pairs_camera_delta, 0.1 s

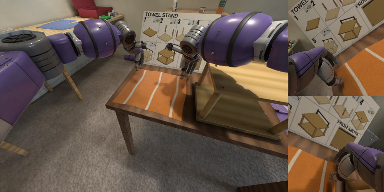R 215 -119 555, 1 69 72, 55 -60 57, 47, tips 15 16 124, 21 78 126, 4 78 125, -12 79 121. L -28 -178 617, 1 69 72, -32 68 -66, 47, tips 15 -16 124, 21 -78 125, 4 -78 125, -12 -78 122. Base. Head 18 45. Camera 348, 0 -71 -71

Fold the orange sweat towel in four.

R: position x=+1 y=+11 z=+11 rotation rx=+0.0 ry=+0.0 rz=+0.0 thumb thumb_x=+0 thumb_y=+0 thumb_z=+0 middle middle_x=+0 middle_y=+0 middle_z=+0 ring ring_x=+0 ring_y=+0 ring_z=+0 | L: position x=+0 y=+11 z=+10 grip=-1 thumb thumb_x=+0 thumb_y=+0 thumb_z=+0 index index_x=+0 index_y=+0 index_z=-1 middle middle_x=+0 middle_y=+0 middle_z=+0 ring ring_x=+0 ring_y=+0 ring_z=+0 | base forward=+0 left=+0 turn_left=+0.0
